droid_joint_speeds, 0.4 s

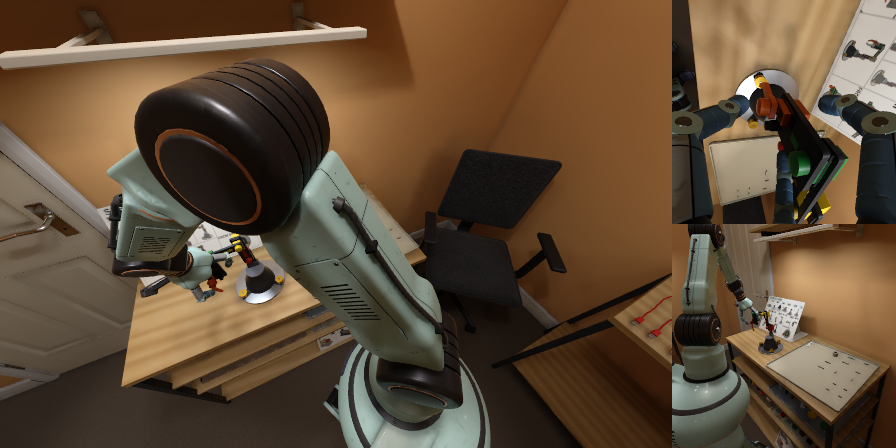R joints -26 22 109 -35 39 92, 480 151 1006, 28 -22 -93, 72 -59 36, 77, tips 0 -47 147, 40 23 147, -40 23 146. Torso joints 302. Base. Head -48 48. Camera 23 151 1553, 45 -50 -74, -74 -67 0

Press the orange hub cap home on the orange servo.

[0.01, 0.02, 0.01, -0.02, -0.03, 0.01, 0.48, 0.000, 0.006, 0.000, -0.005, -0.003, 0.000, 0.005, -0.004, 0.000, 0.000, 0.000, 0.000, 0.000, 0.00, 0.00]
